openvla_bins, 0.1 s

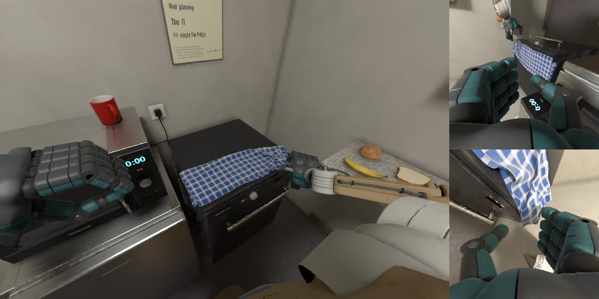R 355 99 766, 11 -1 99, 26 -97 -4, 69, tips 0 -49 180, 43 46 183, 14 46 183, -14 46 183, -43 46 183. L -237 75 326, 69 7 72, -38 88 27, 26, tips 0 27 180, 43 -24 183, 14 -24 183, -14 -24 183, -43 -24 183. Head -31 39. Camera 604, 0 -77 -63

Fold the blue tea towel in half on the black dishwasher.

133 129 133 136 125 116 113 128 128 128 128 128 128 128 128 128 128 128 128 128 128 128 128 128 128 128 128 128 43 128 128 128 128 128 128 128 128 128 128 128 128 128 128 128 128 128
